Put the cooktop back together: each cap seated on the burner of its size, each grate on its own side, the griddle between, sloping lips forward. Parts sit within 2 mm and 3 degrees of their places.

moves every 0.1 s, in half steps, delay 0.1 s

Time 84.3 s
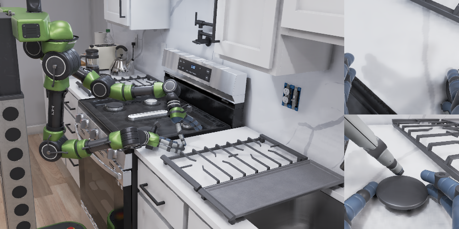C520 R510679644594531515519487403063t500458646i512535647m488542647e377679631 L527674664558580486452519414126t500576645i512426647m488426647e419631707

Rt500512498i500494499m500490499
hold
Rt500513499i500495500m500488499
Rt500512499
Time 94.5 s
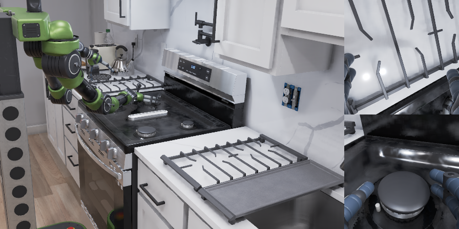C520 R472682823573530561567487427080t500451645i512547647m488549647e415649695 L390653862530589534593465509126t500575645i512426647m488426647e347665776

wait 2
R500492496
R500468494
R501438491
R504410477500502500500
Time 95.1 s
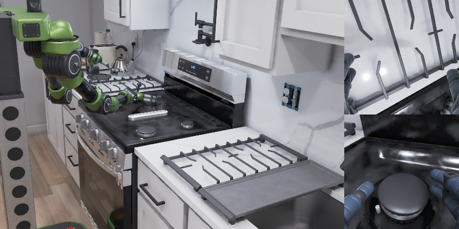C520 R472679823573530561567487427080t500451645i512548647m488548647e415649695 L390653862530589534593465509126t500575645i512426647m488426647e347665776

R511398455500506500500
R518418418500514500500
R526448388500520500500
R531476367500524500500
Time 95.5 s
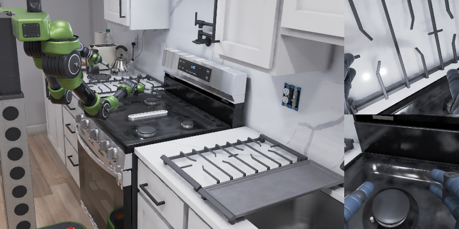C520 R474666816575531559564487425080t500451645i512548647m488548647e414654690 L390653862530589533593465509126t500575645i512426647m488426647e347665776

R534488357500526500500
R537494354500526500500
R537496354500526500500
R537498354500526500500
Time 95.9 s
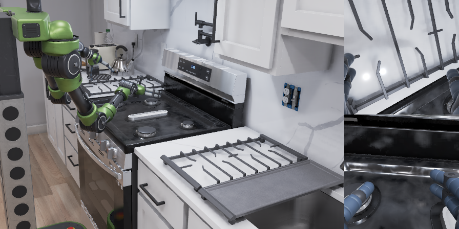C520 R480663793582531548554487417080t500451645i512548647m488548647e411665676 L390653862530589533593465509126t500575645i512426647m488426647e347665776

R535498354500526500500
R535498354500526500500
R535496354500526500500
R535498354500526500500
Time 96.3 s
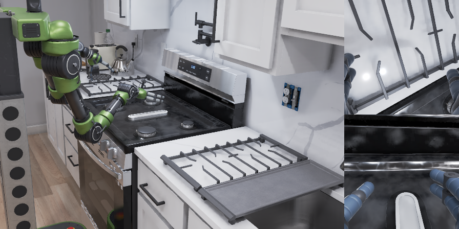C520 R485663770587532537542487410080t500451645i512548647m488548647e408672662 L390653862530589533593465509126t500575645i512426647m488426647e347665776

R537498354500526500500
R537498354497526499500
R535498354498526501500
R535498354498526501500
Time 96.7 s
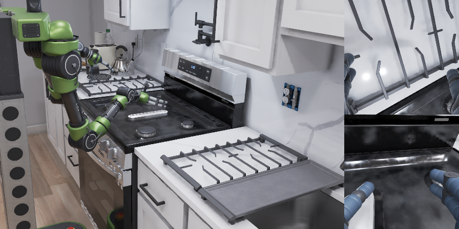C520 R491663747592532524530487405080t500451645i512548647m488548647e404676650 L390653862530589533593465509126t500575645i512426647m488426647e347665776

R535498354500526500500
R535498356500526500500
R537496355500526500500
R537496355500526500500
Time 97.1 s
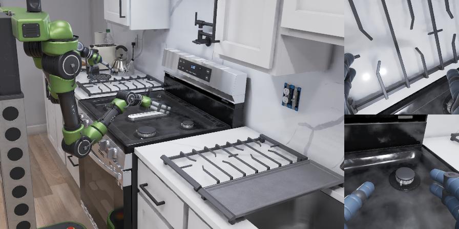C520 R497663724594532512517487402080t500451645i512548647m488548647e400679639 L390653862530589534593465509126t500575645i512426647m488426647e347665776

R537496354498526501500
R535498354498526501500
R535498354498526501500
R535496356500526500500
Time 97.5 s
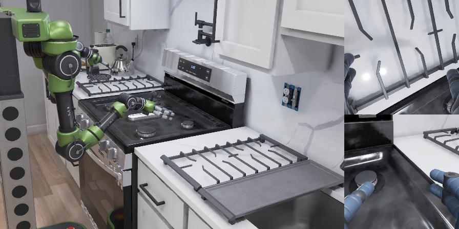C520 R503662700594533499503487401080t500451645i512548647m488548647e394680632 L390653862530589534593465509126t500575645i512426647m488426647e347665776

R535496356500526500500
R535496356500526500500
R535498354497526499500
R535498354498526501500
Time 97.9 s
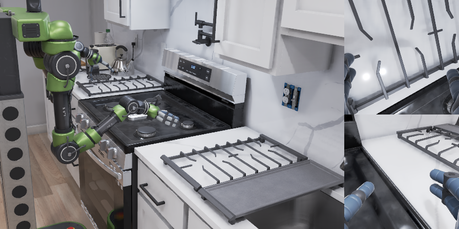C520 R509662677593533486490487401080t500451645i512548647m488548647e390680628 L390653862530589534593465509126t500575645i512426647m488426647e347665776

R535498354498526501500
R537496354500526500500
R537496354500528500500
R537498354500526500500
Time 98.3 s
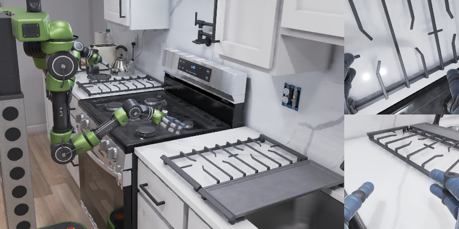C520 R515662654590533473476486404080t500451645i512548647m488548647e387680627 L390653862530589534593465509126t500575645i512426647m488426647e347665776

R537498355500526500500
R535498356498526501500
R535496356498526501500
R535498354498526501500
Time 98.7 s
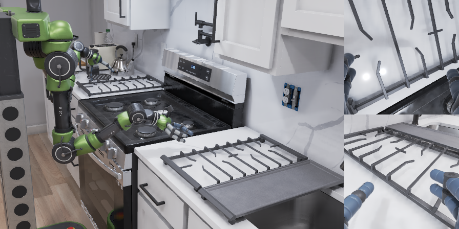C520 R521661631586534461463486408080t500451645i512548647m488548647e390680629 L390653862530589534593465509126t500575645i512426647m488426647e347665776

R537496354500526500500
R537498354500526500500
R537498354500526500500
R537498355498526501500
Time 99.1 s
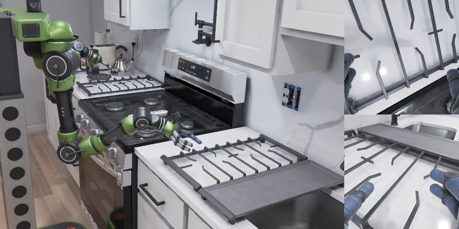C520 R527661608579534449451485414080t500451645i512548647m488548647e396680629 L390653862530589534593465509126t500575645i512426647m488426647e347665776

R535498356498526501500
R535496356498526501500
R535496354500526500500
R537496354500526500500
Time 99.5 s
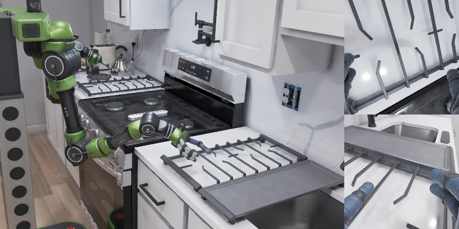C520 R532661584571533438440484422080t500451645i512548647m488548647e406678625 L390653861530589534593465509126t500575645i512426647m488426647e347665776

R537496354500526500500
R537498355500526500500
R535498356501524502500
R535498356501524502500
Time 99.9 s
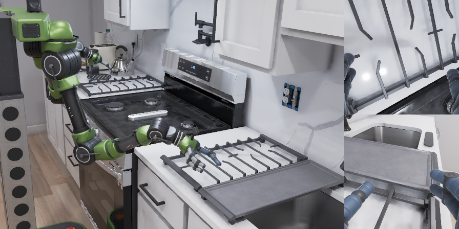C520 R538661561562534429429484431080t500451645i512548647m488548647e417676619 L390653861530589534593465509126t500575645i512426647m488426647e347665776

R535496356498524501500
R536496358498524501500
R535496365498524501500
R529496384500520500500
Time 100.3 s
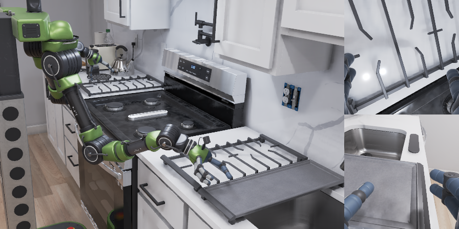C520 R544660538552534421421484441080t500451645i512548647m488548647e429670610 L390653861530589534593465509126t500575645i512426647m488426647e347665776

R523496408500516500500
R513496444500510500500
R506498470
R500498489
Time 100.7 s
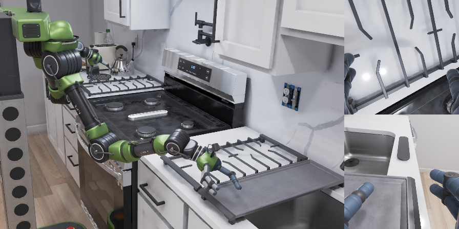C520 R548660524544534417416483448080t500451645i512548647m488548647e437664603 L390653861530589534593465509126t500575645i512426647m488426647e347665776

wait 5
R499500503
hold
hold
hold
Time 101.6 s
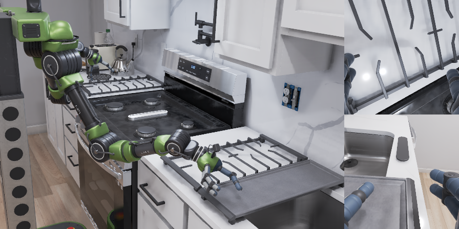C520 R548660523544534417416483449080t500451645i512548647m488548647e437663602 L390653861530589534593465509126t500575645i512426647m488426647e347665776

hold
B500494500
B499483500
R499502496 B499471500
L503492490503500501500 B499461500
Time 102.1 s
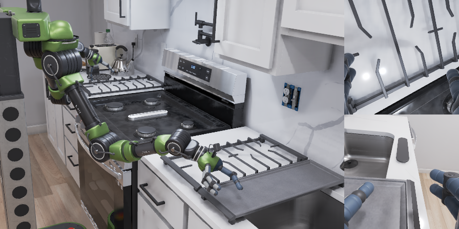C520 R549659522544533417416483449080t500451645i512548647m488548647e439663600 L391654860530589533593465509126t500575645i512426647m488426647e348665774

B498451500
B498443500
B498438500
B498435500
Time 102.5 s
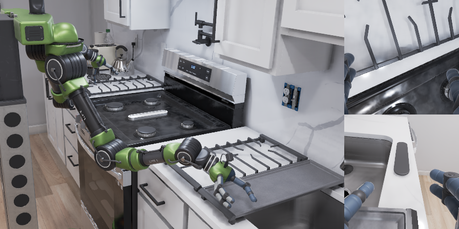C520 R558660503544534417416483449080t500451645i512548647m488548647e447663582 L400653841530589534593466509126t500575645i512426647m488426647e357665756

B497434501
B498435501
B498439500
B498445499
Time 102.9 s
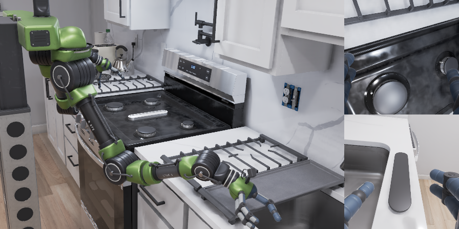C520 R571660479544534417416483448080t500451645i512548647m488548647e460664557 L413653816529589534593466509126t500575645i512426647m488426647e369665731

B498454500
B499463500
B499474500
L495502504 B499486500
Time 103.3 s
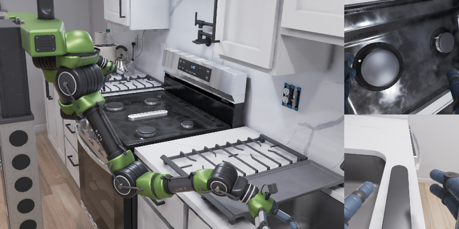C520 R580661460544534417416483448080t500451645i512548647m488548647e469664539 L422652798529589534594466509126t500575645i512426647m488426647e378665713

hold
hold
hold
hold
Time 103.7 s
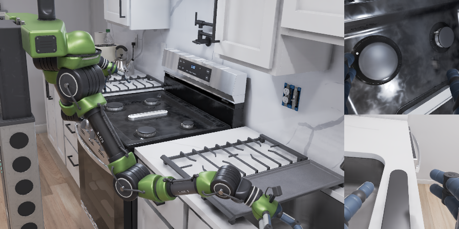C520 R581660457544534417416483448080t500451645i512548647m488548647e470664536 L423653795529589534593466509126t500575645i512426647m488426647e380665710

hold
hold
hold
hold
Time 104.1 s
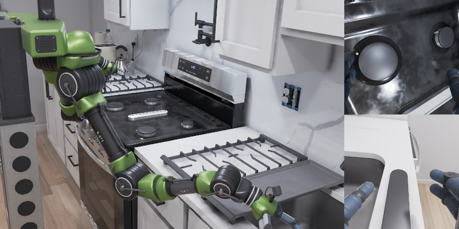C520 R581660457544534417416483448080t500451645i512548647m488548647e470663536 L423652795529589534594466509126t500575645i512426647m488426647e380665710

hold
hold
hold
R502522495t500504500i500496500m500496500
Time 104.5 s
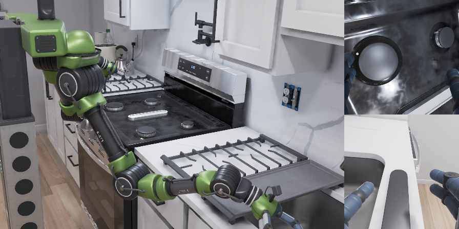C520 R581660457544534417416483448080t500451645i512548647m488548647e470663536 L423653795529589534593466509126t500575645i512426647m488426647e380665710

R505546492t500505500i500495500m500495500
R509570490t500505500i500495500m500495500
R509580490t500505500i500495500m500495500
R508572493t500503500i500498500m500498500
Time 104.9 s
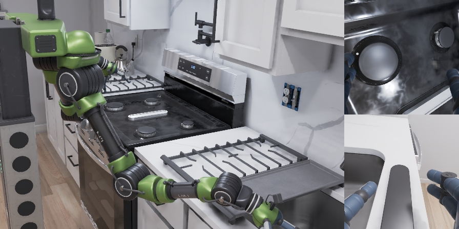C520 R582668456544534417416483448071t500456645i512543646m488544647e470664536 L423653795530589534593466509126t500575645i512426647m488426647e380665710

R504560494t500506500i500495500m500495500
R500546496t500502500i500499500m500499500
R497538499t500505500i500495500m500495500
R497524499t500499500i500500501m500499500
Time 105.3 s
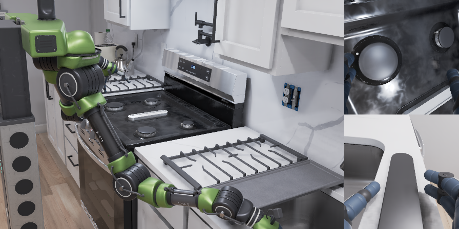C520 R584677455544534417416483449063t500460645i512540647m488540647e470664536 L423653795529589534593466509126t500575645i512426647m488426647e380665710

R498512501i500501500m500500501
Rt500497500i500501500m500501500
hold
R498510501
Rt500497500
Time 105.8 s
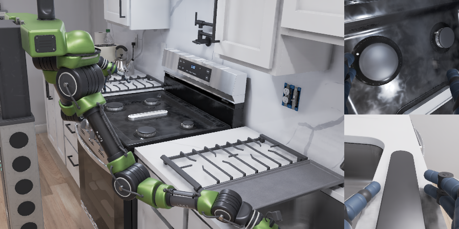C520 R583679455545533417416484449062t500461645i512540647m488540647e470664536 L423653795530589534593466509126t500575645i512426647m488426647e380665710

Rt500508500i500492500m500492500
Rt500512500i500488500m500488500
Ri500488500m500488500
Rt500512500i500488500
Rt500499500i500487500m500501500
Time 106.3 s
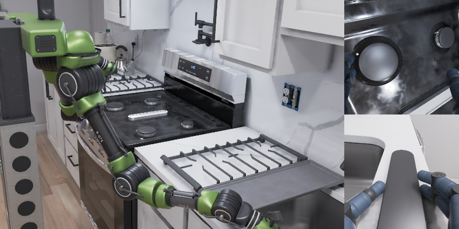C520 R584679456545533417416484448046t500468646i512529647m488533647e470664536 L423653795530589534593466509126t500575645i512426647m488426647e380665710

Rt500505499i500498499m500495499
Rt500512497i500496498m500489498
Rt500520494i500493496m500483496
Rt500521494i500491497m500483496
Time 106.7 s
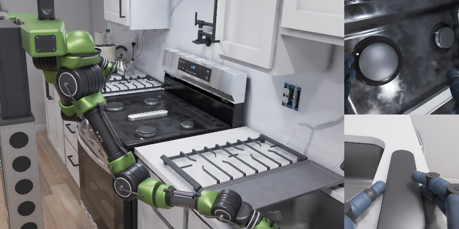C520 R584679455545533417416484448041t500469645i512521646m488533647e470664536 L423653795530589534593466509126t500575645i512426647m488426647e380665710

Rt500520493i500492497m500480495
Rt500518495m500478495
hold
Ri500499500m500476494
hold
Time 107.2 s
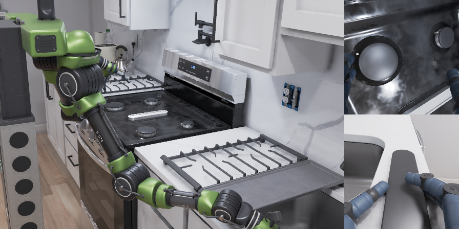C520 R584679455544533417416483448034t500473644i512512642m488535647e470664536 L423653795530589534593466509126t500575645i512426647m488426647e380665710

R497502497
R497488499
R497474499
R499472498
Rt500514496i500501501m500478495
R498484501t500516495i500500501m500476494
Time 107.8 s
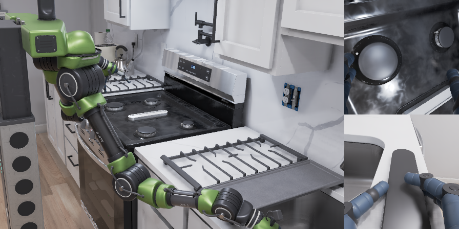C520 R584677455544534417416483448034t500473644i512512642m488535647e470664536 L424652795529589534594466509126t500575645i512426647m488426647e380665710

hold
Ri500499499
hold
hold
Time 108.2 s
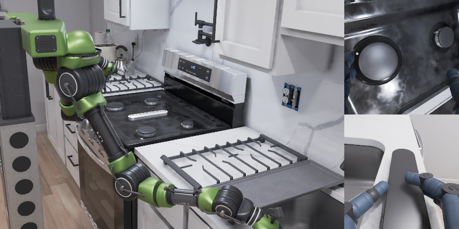C520 R584676455544534417416483448034t500473644i512512643m488535647e470664536 L423652795529589534593466509126t500575645i512426647m488426647e380665710

R495468504
R493440511500498500500
R484420538500494500500
R472422568500490500500
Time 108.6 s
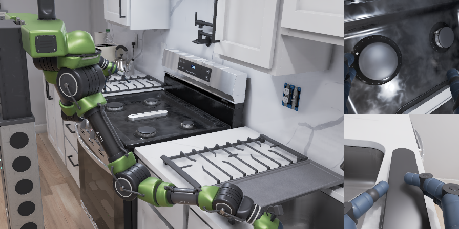C520 R584673456544534417416483448033t500473644i512512642m488535647e470664536 L423652795529589534594466509126t500575645i512426647m488426647e380665710

R458444599500486500500
R449468620500484500500
R445486632500482500500
R445494636500480500500
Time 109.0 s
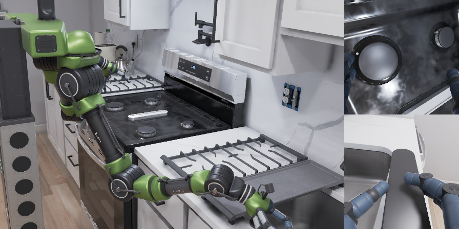C520 R579663469550534420420483443033t500473644i512512642m488535647e464668542 L423652795529589534594466509126t500575645i512426647m488426647e380665710

R443498639500480500500
R443498637500480500500
R443498637500480500500
R445498638500480500500
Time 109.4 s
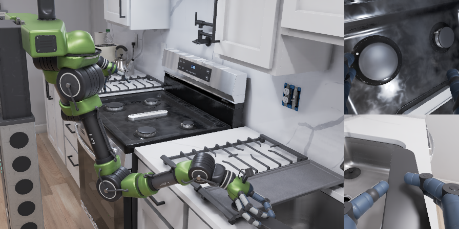C520 R570663491558534426427483434033t500473644i512512642m488535647e452675551 L423653795529589534594466509126t500575645i512426647m488426647e380665710

R445498638500478500500
R445500638500478500500
R445500636500478500500
R445500636500480500500
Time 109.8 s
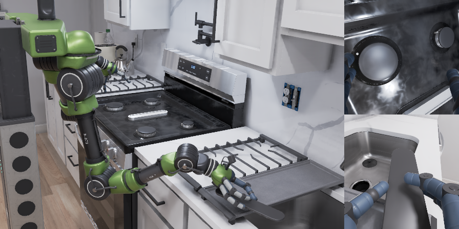C520 R562662513566534433435483426033t500473644i512512642m488535647e439678559 L423653795529589534594466509126t500575645i512426647m488426647e380665710

R445500636500480500500
R445500638500480500500
R445498636500478500500
R445498636500478500500
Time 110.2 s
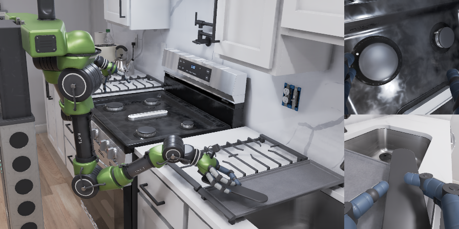C520 R554663535573534441443483420033t500473644i512512642m488535647e427680563 L423653795529589534593466509126t500575645i512426647m488426647e380665710

R446498636502478499500
R446500636502478499500
R446500636500478500500
R446500636500478500500
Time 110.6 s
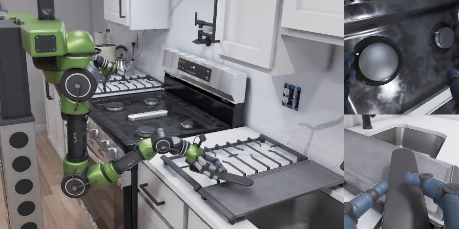C520 R546662558580534450453483414033t500473644i512512642m488535647e416679562 L423653795529589534593466509126t500575645i512426647m488426647e380665710

R446498636500478500500
R446500634500478500500
R446498636502478499500
R446500636502480499500
